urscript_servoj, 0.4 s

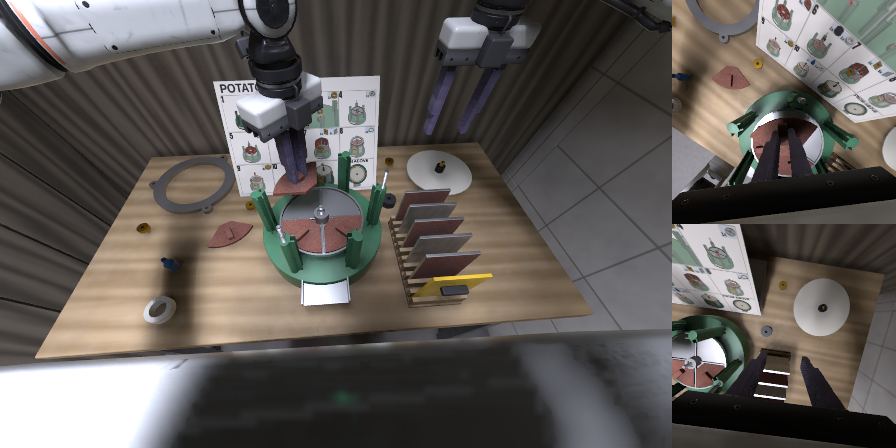R joints 105 36 -92 71 -81 100 -146, 555 -253 258, 0 0 -100, 2 -100 0, 62. L joints 103 19 -96 84 102 -90 111, 490 59 204, 0 0 -100, 73 -69 0, 15. Torso joints 332. Base. Head -3 56. Camera 141 -4 529, 56 -3 -83, -5 -100 0
servoj([1.8265, 0.6339, -1.6081, 1.2427, -1.4103, 1.7434, -2.5414]) # right
rq_move(132) # right
servoj([1.7913, 0.3257, -1.6712, 1.4620, 1.7842, -1.5648, 1.9401]) # left
rq_move(224) # left
set_torso([0.332])
set_base([0.000, 0.000, 0.0000])
set_head([-0.0517, 0.9771])

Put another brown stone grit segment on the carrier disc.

servoj([1.8301, 0.6328, -1.6071, 1.2396, -1.4087, 1.7476, -2.5425]) # right
servoj([1.7049, 0.3368, -1.7235, 1.4988, 1.7082, -1.4710, 1.9604]) # left
rq_move(255) # left
set_torso([0.329])
set_base([0.000, 0.000, 0.0001])
set_head([-0.0501, 0.9764])
